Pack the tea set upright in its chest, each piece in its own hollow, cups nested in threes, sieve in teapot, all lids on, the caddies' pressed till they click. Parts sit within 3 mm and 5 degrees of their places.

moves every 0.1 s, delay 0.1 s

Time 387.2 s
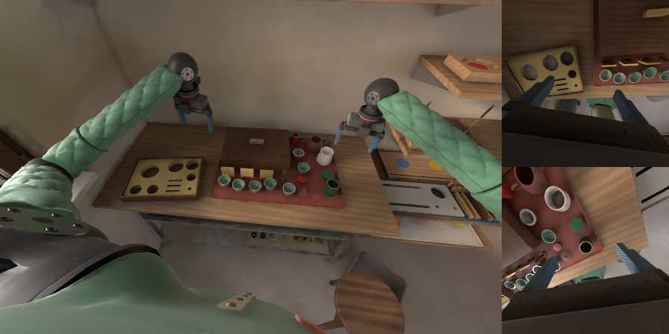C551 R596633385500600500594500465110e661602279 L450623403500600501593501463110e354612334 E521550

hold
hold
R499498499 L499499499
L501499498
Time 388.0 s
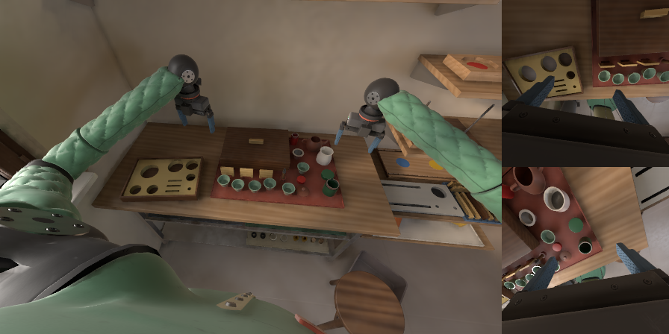C551 R596633385500600500594500465110e660602279 L451625403501600504592501462110e353613333 E521550

L507512497504501496500
L508515496505501496500
L509516495506502495500e502515489
R501499498 L511518495507502495500
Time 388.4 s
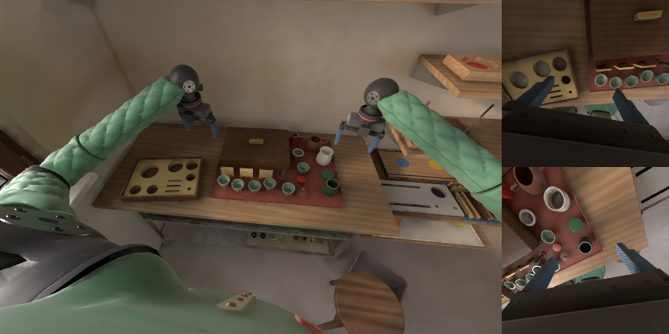C551 R596633385500600500594500465110e661602280 L454631402506599509592498461110e352615330 E521550

L512519494508502494500
L512518494508503494500
L512518492509503494500
L512518491510503493500e499516480
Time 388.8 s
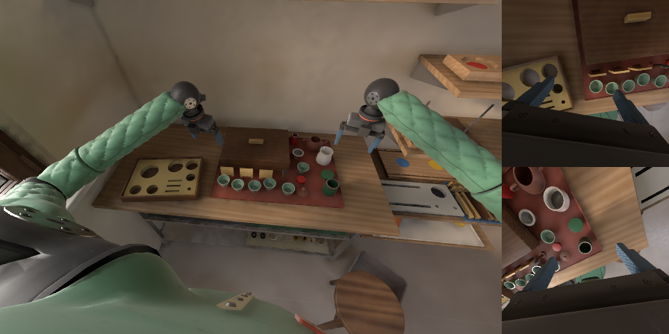C551 R596633385500600500594500465110e661602280 L458639400514597519590495457110e350619323 E521550

L513518490510504493500
L513516489510504493500
L513514488511504493500
L513513486511504492500
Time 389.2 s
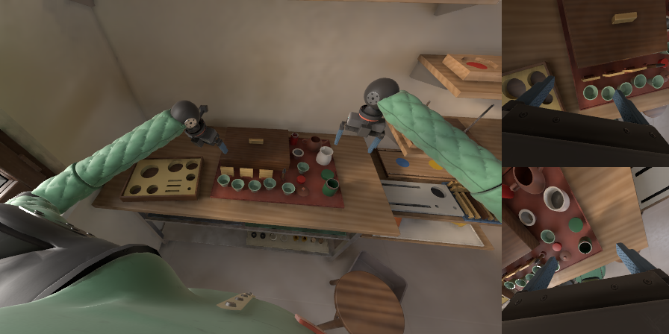C551 R596633385500600500594500465110e661602280 L464646397525592531587493451110e347624314 E521550

L512510485512505492500
L511508484512505492500
L511506483512505493500
L511504483511505493500
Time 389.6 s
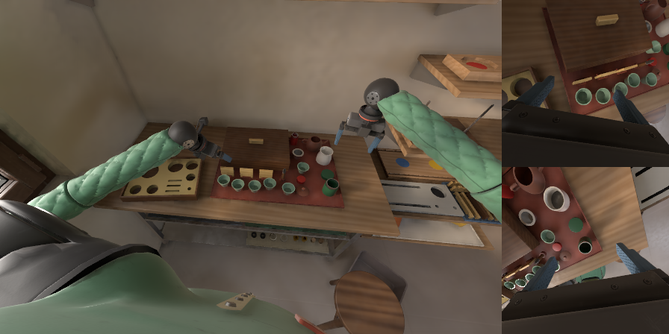C551 R596633386500600500594500465110e661602280 L468651392537582543583492444110e343627302 E521550

L510501482511505493500
L509499482511505494500
L508497481511505494500e495502477
L508496480511505494500
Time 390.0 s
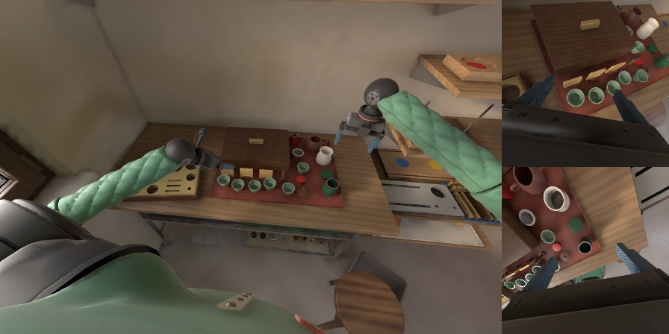C551 R596633386500600500594500465110e660602280 L473651384549570553577494437110e340630288 E521550

L507495480510505495500
L507494481509505495500e495500483
L506493483508504495500
L505493483507504496500
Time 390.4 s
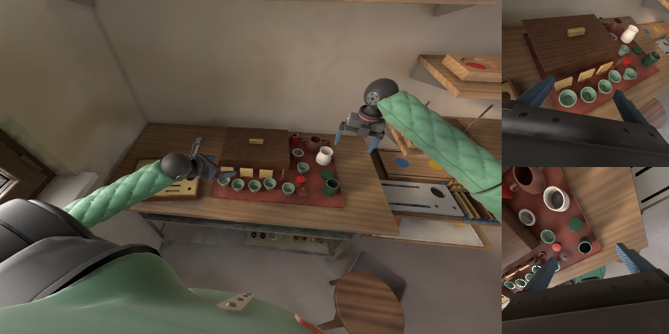C551 R596633386500600500594500465110e661602280 L475649377557559557572497431110e337629278 E521550

L504494485507503497500e497498488
L504493486506503497500
L503494488505503497500
L502495490504502498500
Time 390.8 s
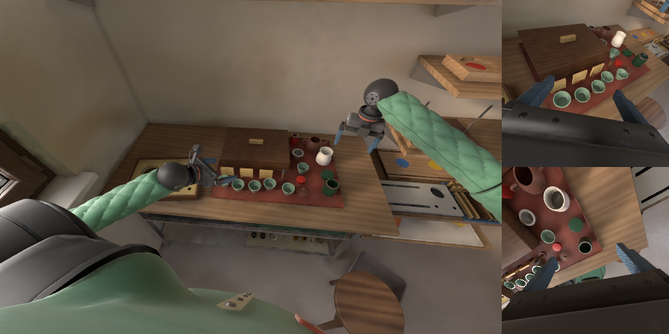C551 R596633386500600500594500465110e660602280 L477648372562552559569499428110e335628273 E521550

L502496493503501499500
L502497495
hold
hold
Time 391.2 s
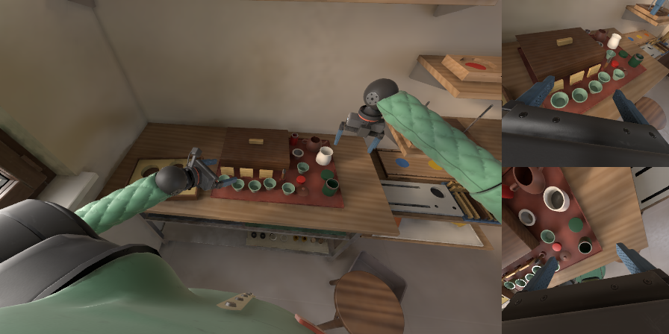C551 R596633386500600500594500465110e660602281 L477647370563549560568501427110e335628270 E521550

hold
hold
L500498498
L501497497
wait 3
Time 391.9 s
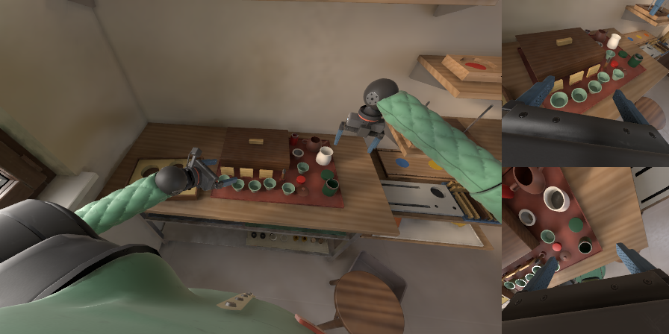C551 R596633386500600500594500465110e660602281 L477646370563549560568501427110e335628270 E521550

R501498499 L501498499
R500494499e498496503 L501494499e500495506
R500486499e497489503 L500486498e500487506
R500477498e498481503 L500477498e500479505
R501472498e498477503 L500472498e500477506
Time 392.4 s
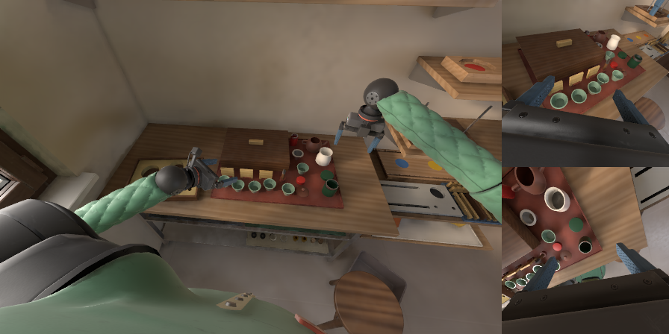C551 R596633386500600500594500465110e660601280 L477646370563549560568501427110e334627270 E521550

R501470498e498475504 L501470498e500476508
R501472498e498476504 L501473499e501477507
R500474499e498476504 L500474499e501477506
R500477499e497478503 L500477499e501479504
